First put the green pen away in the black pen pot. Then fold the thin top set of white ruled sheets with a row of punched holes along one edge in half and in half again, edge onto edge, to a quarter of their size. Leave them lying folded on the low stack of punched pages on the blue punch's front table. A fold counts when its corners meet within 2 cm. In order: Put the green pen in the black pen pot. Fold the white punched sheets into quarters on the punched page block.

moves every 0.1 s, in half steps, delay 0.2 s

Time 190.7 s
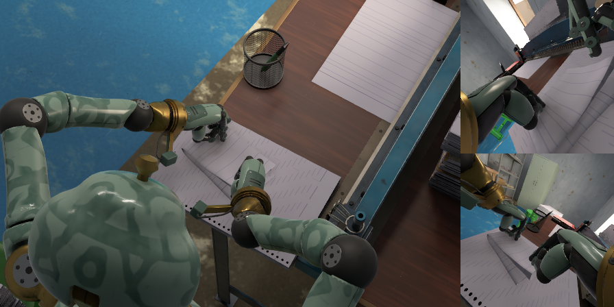C565 R509807378476592530540481590000t518537567i515540605m505536562e544737318 L501820404532594492419523446000t518462567i514460604m505463563e428753378

hold
hold
R503508501
R504516505502500499500 L502514495i499496502
R503522503 L502510495
R503526501 L502506495i499497501
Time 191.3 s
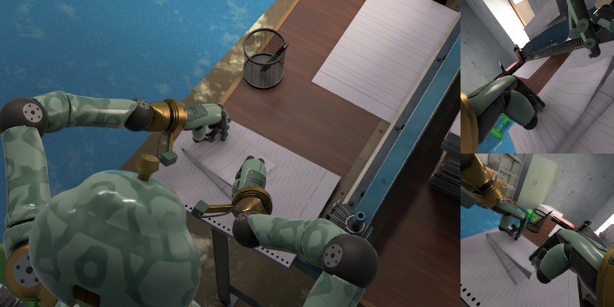C565 R509809379476592530540481590000t518537567i515540605m505536562e545739319 L501820404532594492419523446000t518462567i514459604m505463563e428753378

R501526497 L503502497
R498522495 L502498495
R497520493 L499496494i499497501
R497518493 L500494496
R497514493 L500496496
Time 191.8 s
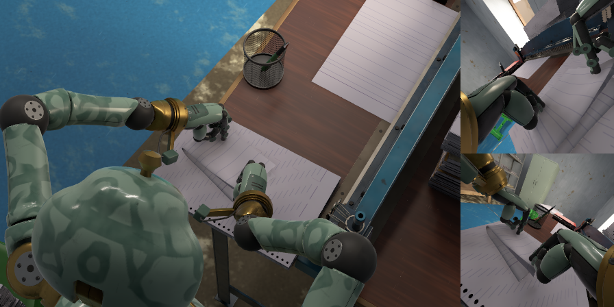C565 R510815379476592531540481589000t518537567i515540605m505536562e545744321 L501819404531595491419522446000t518462567i514459604m505463563e428751378

R499510494i499500500
Li500501499
Li500502499
Li500503499
hold
